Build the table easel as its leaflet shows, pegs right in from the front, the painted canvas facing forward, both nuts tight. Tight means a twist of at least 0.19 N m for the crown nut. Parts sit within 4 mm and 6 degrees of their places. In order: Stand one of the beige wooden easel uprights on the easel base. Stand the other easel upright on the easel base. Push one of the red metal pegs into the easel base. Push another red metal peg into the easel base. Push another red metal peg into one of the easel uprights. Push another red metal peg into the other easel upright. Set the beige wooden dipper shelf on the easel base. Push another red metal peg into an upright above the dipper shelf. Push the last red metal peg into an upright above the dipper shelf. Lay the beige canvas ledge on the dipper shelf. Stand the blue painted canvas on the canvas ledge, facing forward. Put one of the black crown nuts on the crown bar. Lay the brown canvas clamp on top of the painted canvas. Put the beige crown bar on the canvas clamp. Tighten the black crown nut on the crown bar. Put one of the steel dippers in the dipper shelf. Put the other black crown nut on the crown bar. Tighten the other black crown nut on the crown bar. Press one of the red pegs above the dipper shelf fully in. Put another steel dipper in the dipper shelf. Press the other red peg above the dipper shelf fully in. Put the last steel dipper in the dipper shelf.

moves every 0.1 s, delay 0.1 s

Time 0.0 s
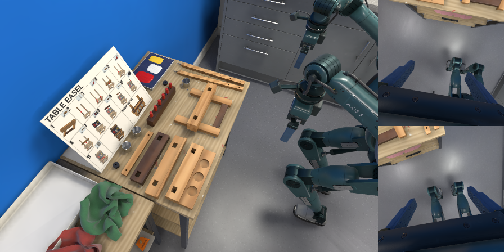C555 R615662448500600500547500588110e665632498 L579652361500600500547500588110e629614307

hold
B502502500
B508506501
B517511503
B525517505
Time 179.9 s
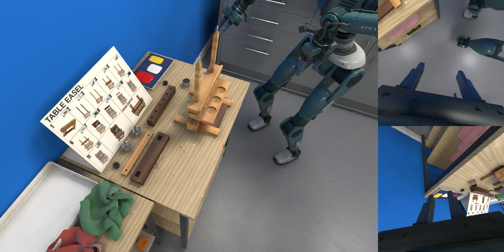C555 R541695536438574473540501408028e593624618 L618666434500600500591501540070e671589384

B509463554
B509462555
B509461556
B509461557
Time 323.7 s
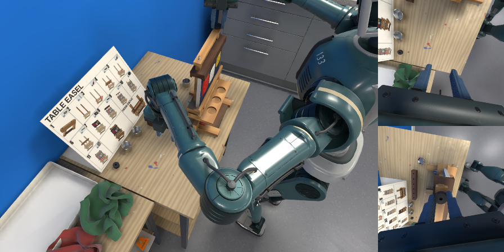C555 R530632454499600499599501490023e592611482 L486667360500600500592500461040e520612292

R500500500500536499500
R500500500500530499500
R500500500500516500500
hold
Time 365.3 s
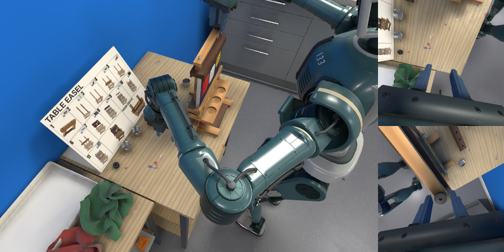C555 R529632454501600499423501564037e591610481 L486667360500600500592500461040e520612292

hold
hold
hold
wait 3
R500500500500500500494
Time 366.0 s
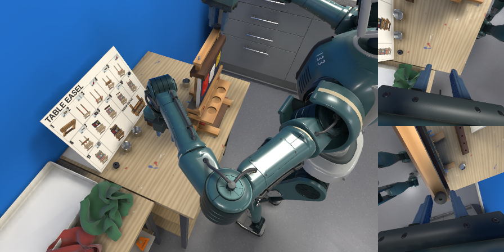C555 R530632454501600499417501556037e591610481 L486667360500600500592500461040e520612292

hold
R500500500500500500494
R500500500500500500494
R500500500500500500494
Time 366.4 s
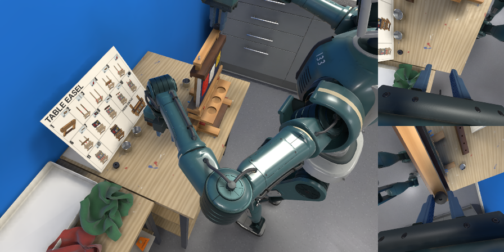C555 R530632454501600499417501556026e591610481 L486667360500600500592500461040e520612292

R500500500500500500494
hold
hold
R500500500500500500494
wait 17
R500500500500509500500
R500500500500525500500
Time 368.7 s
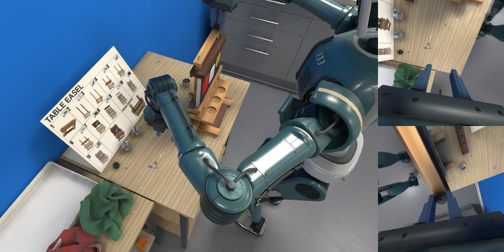C555 R530632454501600499417501556023e591610481 L486667360500600500592500461040e520612292

R500500500500536500500
R500500500500539500500
R500500500500540500500
R500500500500540499500
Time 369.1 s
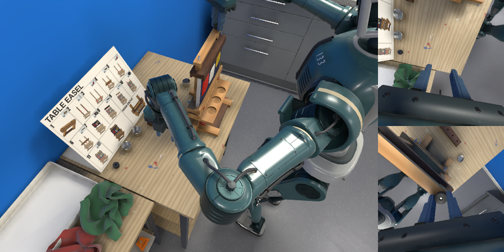C555 R529632454501600499457501590023e591611481 L486667360500600500592500461040e520612292

R500500500500540499500
R500500500501540500500
R500500500501540500500
R500500500500540500500
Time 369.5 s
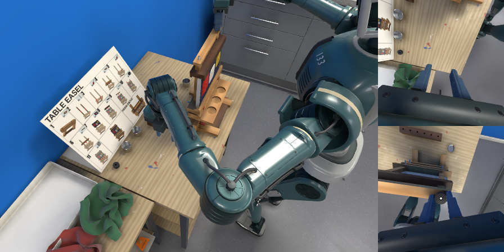C555 R529633454500600499516501599023e591611481 L486667360500600500592500461040e520612292

R500500500500540500500
R500500500500540500500
R500500500500540499500
R500500500500539499500
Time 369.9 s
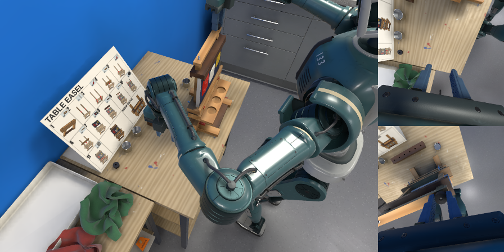C555 R529633454499600499563501577023e591611481 L486667360500600500592500461040e520612292

R500500500500539500500
R500500500500540500500
R500500500500540500500
R500500500500540500500
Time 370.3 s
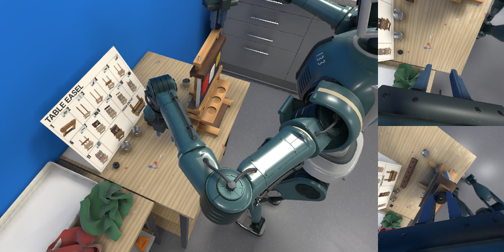C555 R529633454499600499596501529023e591611482 L486667360500600500592500461040e520612292

R500500500500540499500
R500500500500540499500
R500500500500540499500
R500500500500531500500
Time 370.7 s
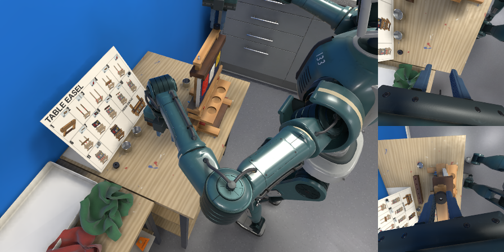C555 R529633454499600500593501463023e591611481 L486667360500600500592500461040e520612292

R500500500500515500500
hold
hold
R500500500500500500515
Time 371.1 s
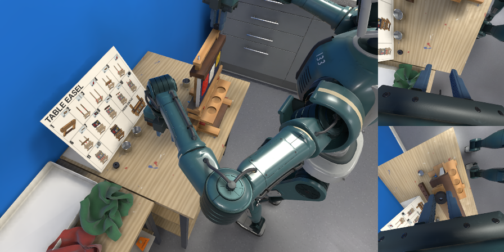C555 R529633455499600500583501444023e591611482 L486667360500600500592500461040e520612292

R500500500500500500514
hold
hold
hold
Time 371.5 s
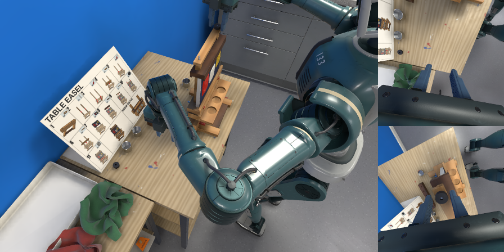C555 R529633455499600500583501444037e591611482 L486667360500600500592500461040e520612292

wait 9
R500500500500493500500
R500500500500481500500
R500500500500472500500
R500500500500469500500
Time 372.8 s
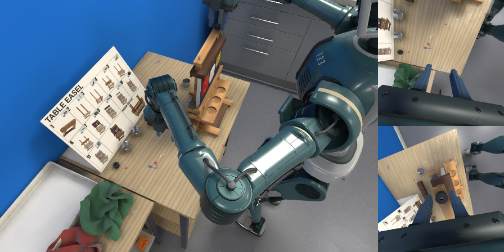C555 R529633455499600500590501456037e591611482 L486667360500600500592500461040e520612292

R500500500500469500500
R500500499500469500500
R500500500500469500500
R501500500500469500500
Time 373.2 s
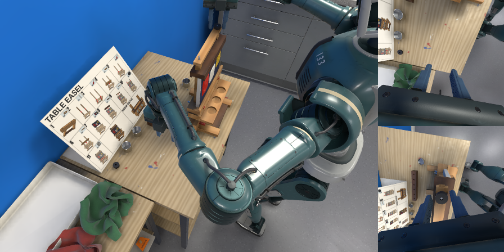C555 R529633454499600499600501501037e591611481 L486667360500600500592500461040e520612292

R501500500500470500500
R500500500500470500500
R500500501500469500500
R500500501500469500500
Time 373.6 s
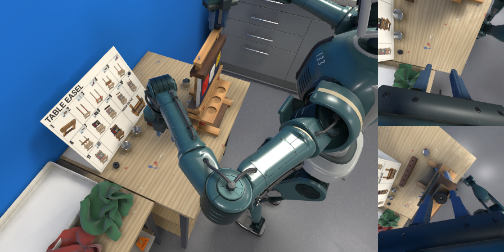C555 R529633454500600499586501550037e591611481 L486667360500600500592500461040e520612292

R500500500500469500500
R499500499500469500500
R499500499500469500500
R500500500500469500500
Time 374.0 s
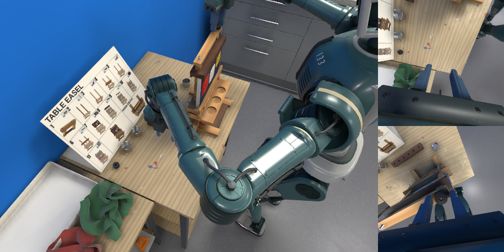C555 R529633454500600499559501581037e591611481 L486667360500600500592500461040e520612292

R501500500500469500500
R501500500500470500500
R500500500500470500500
R500500501500469500500
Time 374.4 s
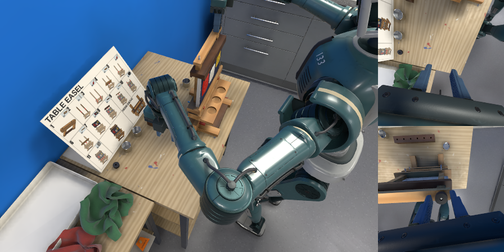C555 R529633454501600499517501599037e591610481 L486667360500600500592500461040e520612292

R500500501500469500500
R500500500500469500500
R500500500500469500500
R500500499500469500500
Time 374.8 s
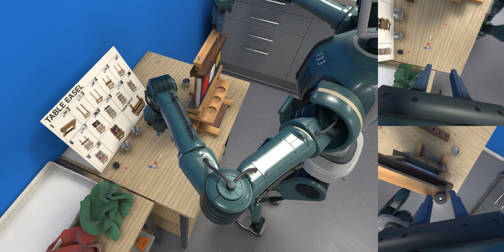C555 R529633454501600499471501596037e591610481 L486667360500600500592500461040e520612292

R500500500500469500500
R500500500500469500500
R500500500500470500500
R500500500500477500500
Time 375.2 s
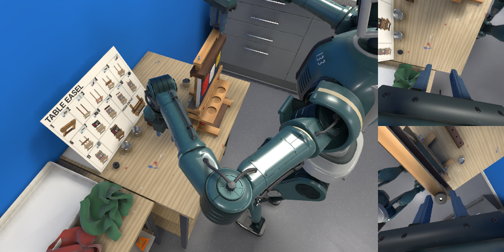C555 R530633454502600499431502572037e591610481 L486667360500600500592500461040e520612292

R500500500500488500500
hold
hold
hold
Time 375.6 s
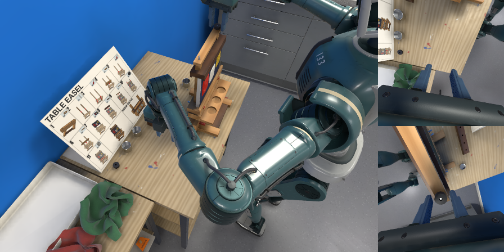C555 R530633454502600500417502555037e591610481 L486667360500600500592500461040e520612292

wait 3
R500500500500500500494
hold
R500500500500500500494
hold
